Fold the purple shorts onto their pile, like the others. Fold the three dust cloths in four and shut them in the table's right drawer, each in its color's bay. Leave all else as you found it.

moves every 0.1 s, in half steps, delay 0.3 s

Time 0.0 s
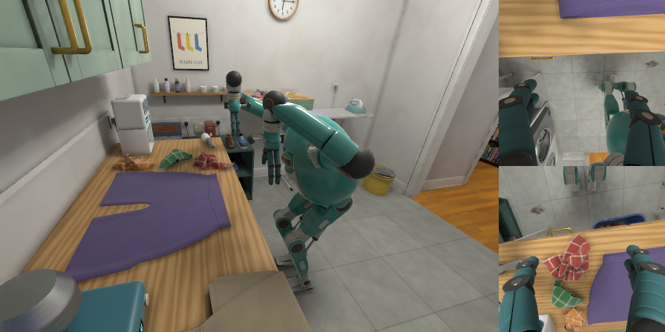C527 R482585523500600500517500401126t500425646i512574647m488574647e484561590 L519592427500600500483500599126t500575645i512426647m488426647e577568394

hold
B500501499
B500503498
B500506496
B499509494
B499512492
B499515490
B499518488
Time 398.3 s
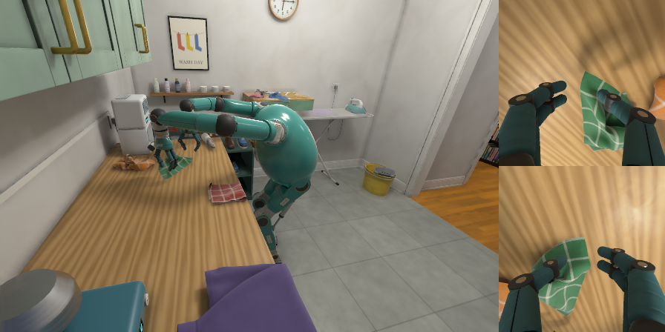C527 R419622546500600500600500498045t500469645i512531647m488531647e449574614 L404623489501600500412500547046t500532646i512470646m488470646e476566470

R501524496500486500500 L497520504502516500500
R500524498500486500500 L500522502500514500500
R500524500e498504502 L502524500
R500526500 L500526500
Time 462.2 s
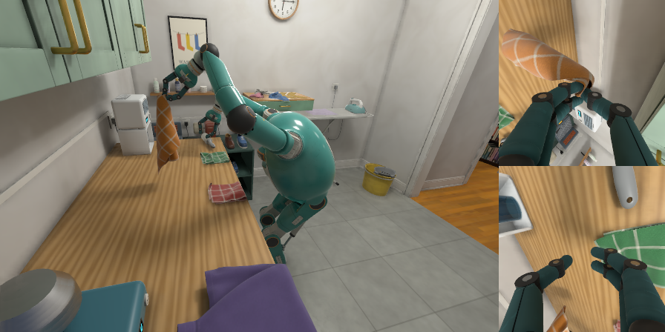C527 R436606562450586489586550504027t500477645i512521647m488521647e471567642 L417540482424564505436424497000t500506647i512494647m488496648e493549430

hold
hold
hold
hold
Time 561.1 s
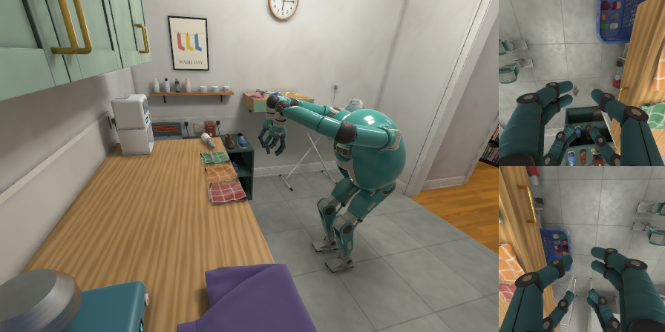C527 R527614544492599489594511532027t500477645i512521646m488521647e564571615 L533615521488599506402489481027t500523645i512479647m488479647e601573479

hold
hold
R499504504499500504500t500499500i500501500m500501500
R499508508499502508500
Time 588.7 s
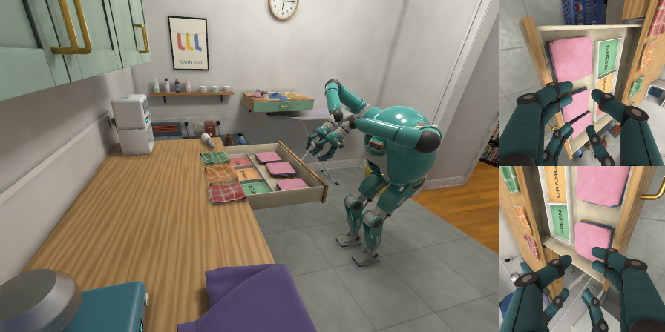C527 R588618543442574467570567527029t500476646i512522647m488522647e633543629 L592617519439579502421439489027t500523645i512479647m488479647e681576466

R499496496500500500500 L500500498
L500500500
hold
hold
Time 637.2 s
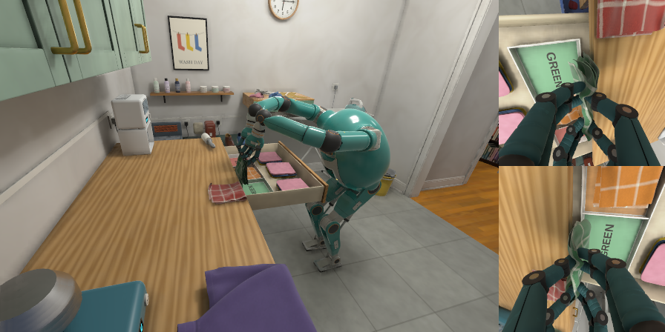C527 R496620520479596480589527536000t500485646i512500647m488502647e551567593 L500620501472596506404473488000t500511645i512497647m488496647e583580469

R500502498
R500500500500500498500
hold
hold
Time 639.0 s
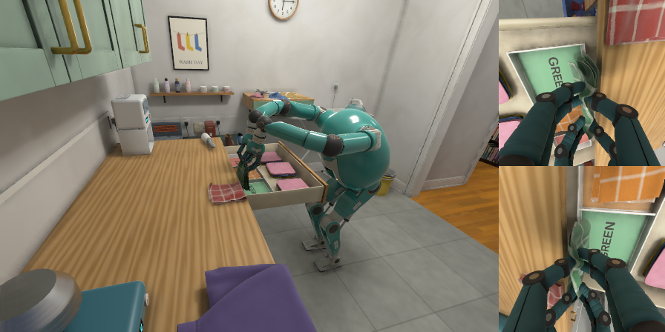C527 R497628518480596480590526536000t500485646i512500647m488502647e550570591 L502628499473596506404474487000t500511645i512497647m488496647e585583466

R504526503497500504500 L502526500499500504500
R506528503497500504500 L504528501499500506500
R508528501497500506500 L506528501499500506500e513506486
R510528502497500507500 L510528502499500506500
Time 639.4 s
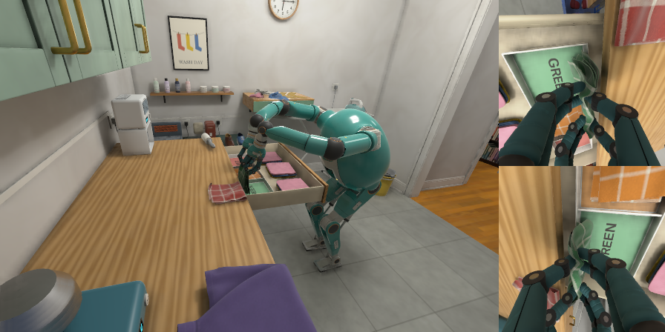C527 R497633518477595480589529536000t500485646i512500647m488502647e549571593 L502633499471596506405472487000t500511645i512497647m488496647e586586464

R509526504499500508500 L511528504500500508500
R513526505499500506500 L515528505500500508500
R518522503497500506500 L518524503499500506500
R523522506497500506500 L521524506499500506500
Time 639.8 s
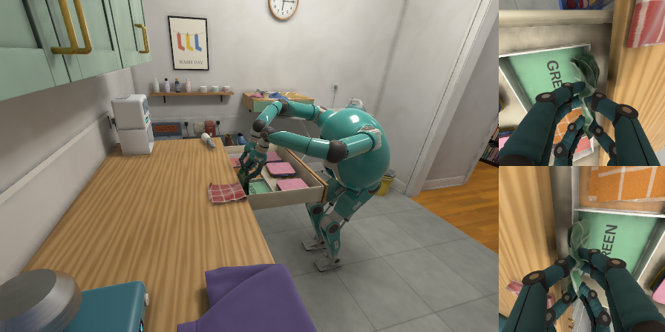C527 R499640518472594478587534535000t500485646i512500647m488502647e547571597 L504640500466594506406467487000t500511645i512497647m488496647e590589460

R525522509497500506500 L524522504499500506500
R525522507497500506500e502482509 L523520506499500506500
R523522506499500506500 L523522506499500506500
R521520506499500506500 L523522506501500506500
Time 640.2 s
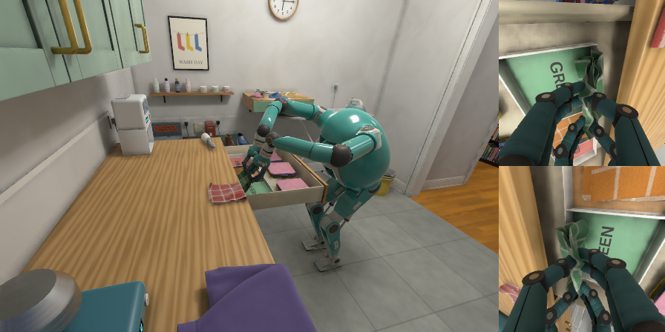C527 R502644519469592477586538534000t500485646i512500647m488502647e547569599 L507645501462592505408463487000t500511645i512497647m488496647e592591457

R521520506497500506500 L523520506501500506500
R521520506497500506500 L523518506499500506500
R521520506499500504500 L521518506499500506500
R521516506499500504500 L522518504499500506500
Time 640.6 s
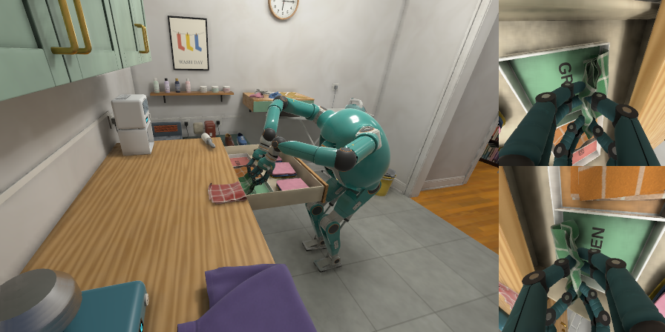C527 R508649521464590475584543534000t500485646i512500647m488502647e547566601 L512649502458590505410458487000t500511645i512497647m488496647e596593453

R521516506499500506500 L522518504499500506500
R521514506497500506500 L519516506499500506500
R519514506497500506500 L519514506499500506500
R517514505497500506500 L520512504499500506500
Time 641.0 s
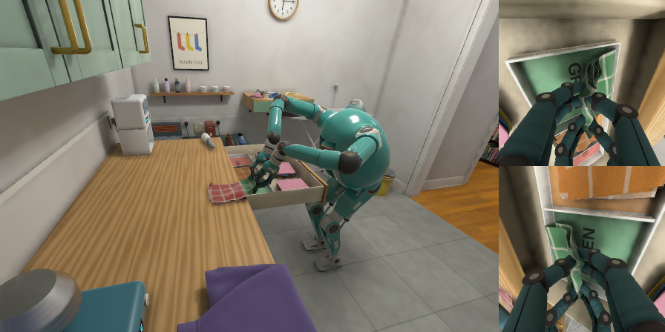C527 R512653522461588474582546533000t500485646i512500647m488502647e548564601 L517653503453588504412454488000t500511645i512497647m488496647e600595451

R518514503499500506500e506494491 L518512503499500506500
R518510503499500504500e506494491 L515510505
R518508503499500504500e503496494 L517510505501500504500e509500494
R515508505499500504500e503498496 L515510505
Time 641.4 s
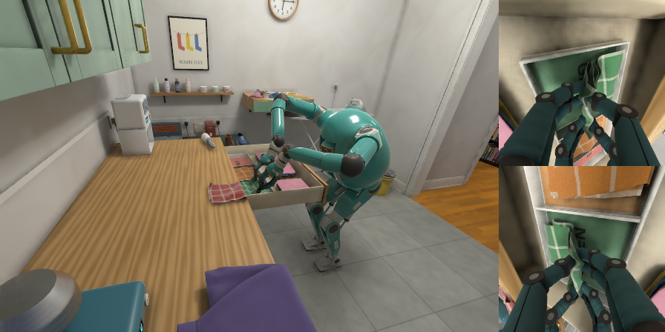C527 R517657523457585471580551532000t500485646i512500647m488502647e549563600 L522657504449586503415449488000t500511645i512497647m488496647e603597448

R513506505 L514506503500500502500
R511506504500500502500 L512504502500500502500
R510504502 L510502502
hold
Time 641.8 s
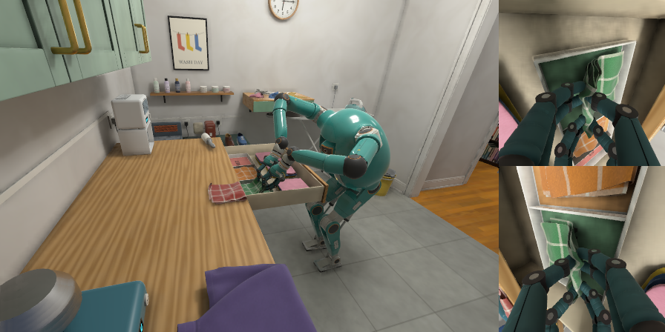C527 R520658524454584471578554532000t500485646i512500647m488502647e549562599 L525658505446584503416447488000t500511645i512497647m488496647e604597447

hold
hold
hold
hold
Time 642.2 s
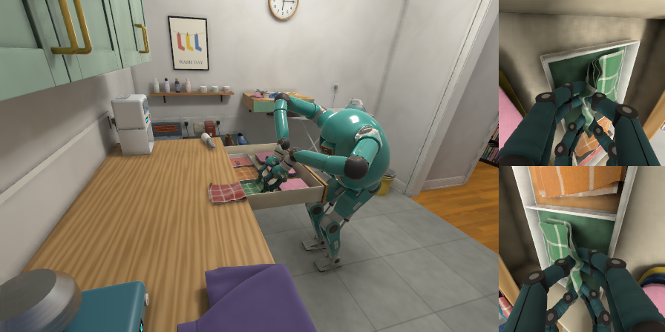C527 R522659524453583471578554531000t500485646i512500647m488502647e549562599 L527659506446584503416446488000t500511645i512497647m488496647e606598447

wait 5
R498500500 L498502500
R494502499 L494502499
R490504498 L490504498
R488504498 L488504498498502500500
R490504498498500498500 L489504496
R491504496 L489504496
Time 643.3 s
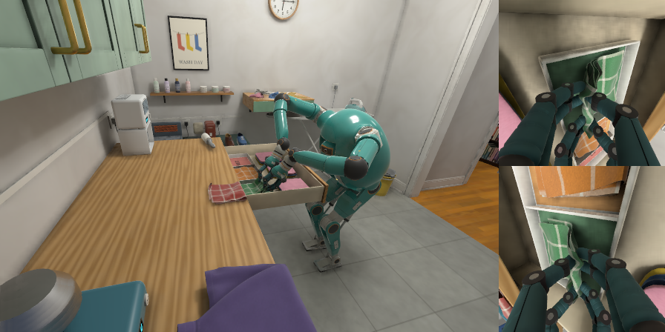C527 R521660524454584471578554531000t500485646i512500647m488502647e549563599 L526660506446584503416446488000t500511645i512497647m488496647e605598447

R490502498 L490504498
R492502499 L492504499
hold
hold
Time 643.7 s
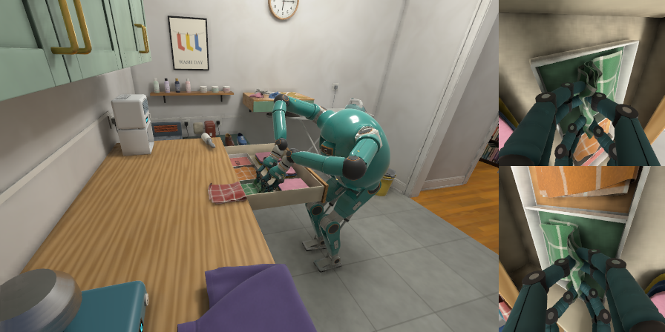C527 R519660523454584470578554531000t500485646i512500647m488502647e549564599 L523661505446584503416447489000t500511645i512497647m488496647e604599448

L500500500
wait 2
R504500501500500498500 L504498501
R508498501 L510496502500500498500
R511496504502500498500 L512496502
R513496505502500498500 L514496503500498498500
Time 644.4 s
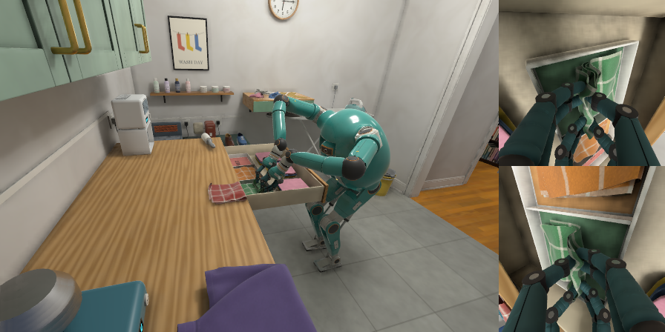C527 R518661523454584470578554531000t500485646i512500647m488502647e549565599 L523661505446584503416447489000t500511645i512497647m488496647e604599448

R511498504500500498500 L514496503
R509498504500500498500 L510496502500500498500
R506498501 L506498501
Re505492495
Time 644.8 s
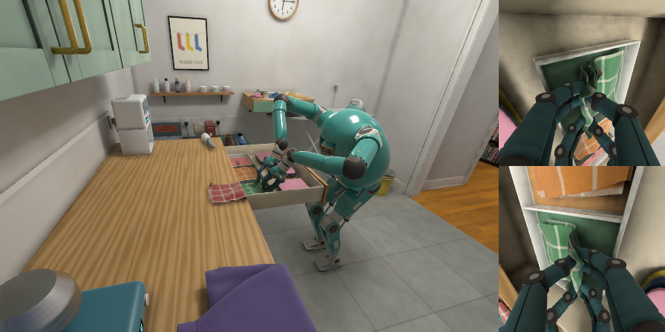C527 R521660524456585471579552532000t500485646i512500647m488502647e549564599 L525660505447585503416448489000t500511645i512497647m488496647e604599448

hold
hold
hold
hold
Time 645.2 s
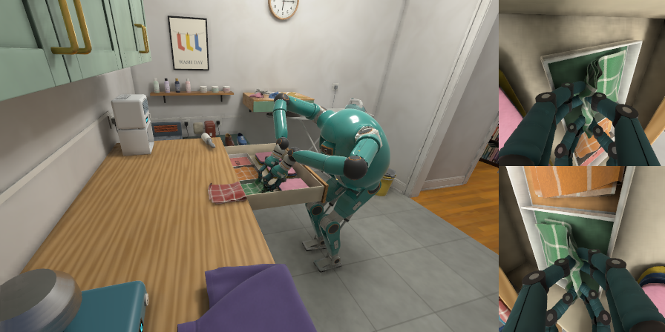C527 R522660524457585471580551532000t500485646i512500647m488502647e549563599 L527660506448585503415448488000t500511645i512497647m488496647e605598447

Rt500518491i500488493m500486492 Lt500483492i500514493m500512494
Rt500510495i500500497m500498496 Lt500493496i500502496m500502497
Rt500500499i500513500m500511499 Lt500504500i500490499m500491500
Rt500496500i500517500m500515500 Lt500508500i500486499m500487500
Rt500494501i500517501m500514501 Lt500510501i500486500m500487500
Ri500509501m500508501 Lt500506501i500492500m500493500
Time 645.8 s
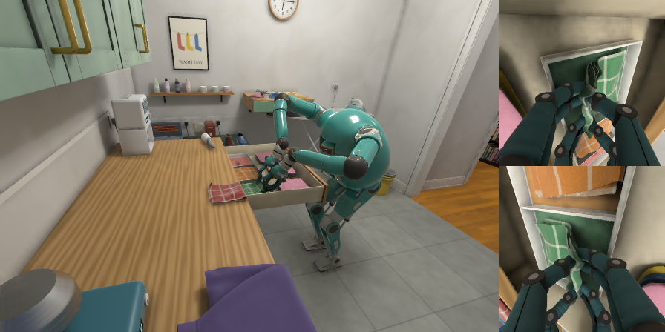C527 R522660524456585471580551532000t500485645i512501646m488503647e549562599 L527660506448585503415448488000t500511645i512496647m488495647e605598447

Rt500498500i500508501 Li500494501
Ri500507501 Li500494501m500498500
Ri500508502m500502500 Lt500499500i500493502m500498501
Ri500509502 Li500493502
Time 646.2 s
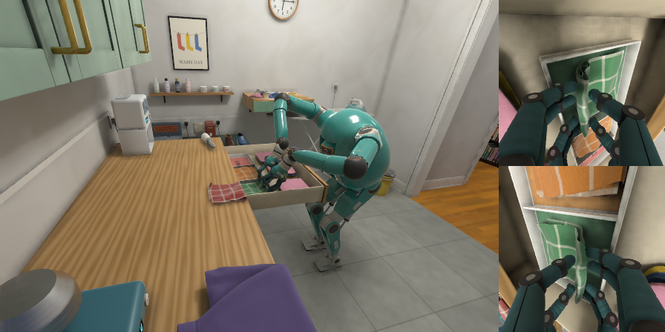C527 R522659524456585471580552532017t500481645i512514645m488517647e549562599 L527659506448585503415448489018t500519645i512486645m488483646e605598447

Li500493502
Ri500509502 Li500493502
R504504501i500509502 Li500492502
R506502501i500509502m500499500 L504500501
R508498501i500509502m500499500 L506496501i500492502
R508494501 L509492504m500501500
R510490502 L509488504
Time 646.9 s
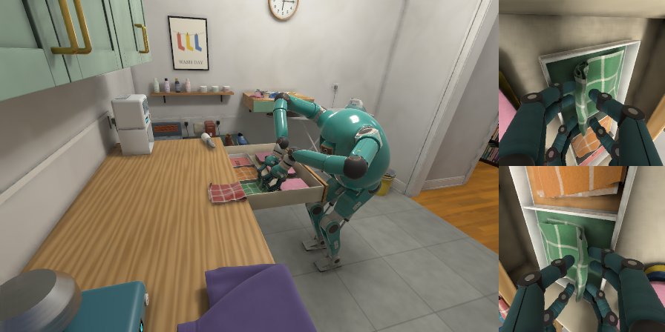C527 R522659524456585471580551532020t500481645i512517646m488519647e549562599 L527659506448585503415448489019t500519646i512484646m488481647e605598447

R512486502 L511484504502500500500
R508480501500500502500i500502501 L508480501i500503499e505482497
R502476500i500496499 L504476499500500502500i500505499
R500474498498500502500i500494499 L502474498i500505499
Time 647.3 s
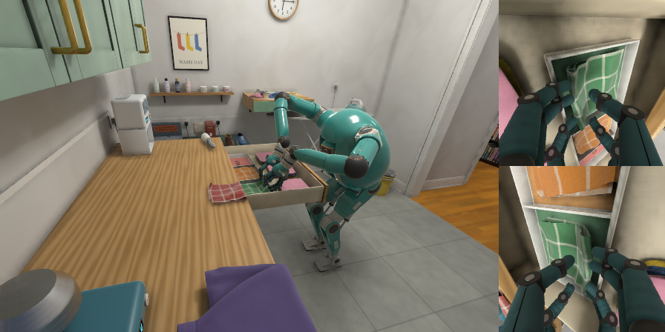C527 R524657525457585471580551532023t500481645i512523648m488518646e550560599 L529657506448585503415448488023t500519646i512477648m488482647e605597447

R500472498497500504500i500494499 L500472498499500504500i500503499
R500466498499500504500 L498468498
R500464498499500504500 L501466496499500504500
R498466498499500504500 L501466496499500504500
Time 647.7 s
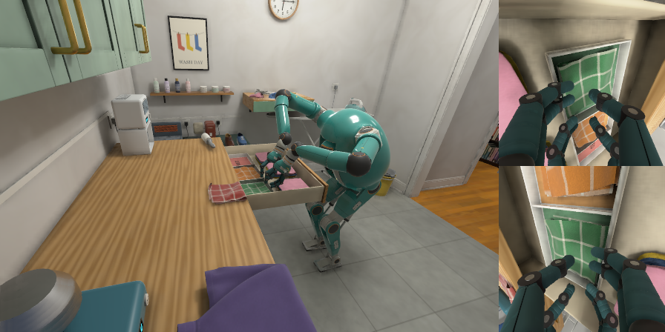C527 R525652525455584470579553531022t500481645i512521647m488518646e551557601 L530652506447585503416447488020t500519646i512481647m488482647e607594446

R498466498499500504500e512476502 L501466496499500504500
R499466496497500504500 L497466495499500504500
R499466496497500504500 L495466495499500504500
R494468497499500504500 L495468495499500504500
